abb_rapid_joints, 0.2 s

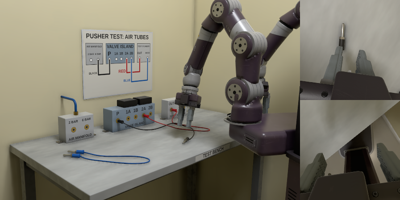R joints -40 10 9 126 0 34 40, 286 1 94, 0 0 -100, 0 -100 0, 94. L joints 25 -3 31 125 -29 35 137, 241 344 68, -20 21 -96, 68 73 2, 28. Torso joints 654. Base. Camera -932 766 393, 96 -23 -18, -23 -97 1
T_ROB_R: MoveAbsJ [-40.0,10.1,9.4,126.1,-0.1,34.5,40.1], vmax, fine, tool0;
T_ROB_R: g_MoveTo 94.0;
T_ROB_L: MoveAbsJ [25.2,-2.7,31.2,125.1,-29.0,35.5,136.9], vmax, fine, tool0;
T_ROB_L: g_MoveTo 27.6;
Set_torso [653.7];
Set_base [0.0,0.0,0.0];

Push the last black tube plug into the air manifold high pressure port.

T_ROB_R: MoveAbsJ [-40.0,10.0,9.4,126.1,-0.1,34.5,40.0], vmax, fine, tool0;
T_ROB_L: MoveAbsJ [24.3,-3.1,31.3,126.3,-26.1,36.3,141.7], vmax, fine, tool0;
Set_base [-0.2,-0.1,0.0];
